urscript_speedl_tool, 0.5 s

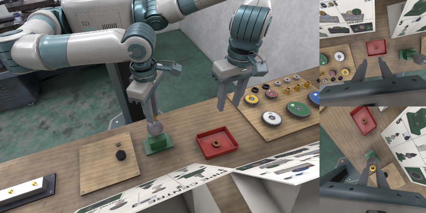R -63 462 395, 0 100 1, -41 1 -91, 23. L 184 448 413, 0 100 0, -96 0 -29, 43. Base. Camera 644, -6 73 68, 100 8 0

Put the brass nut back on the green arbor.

speedl(in_tool([-0.001, 0.000, 0.013, -0.02, 0.01, 0.00]), a=5) # right
rq_move(255) # right
speedl(in_tool([0.000, 0.000, 0.000, 0.00, 0.00, 0.00]), a=5) # left
rq_move(169) # left
set_base([0.000, 0.000, 0.000])
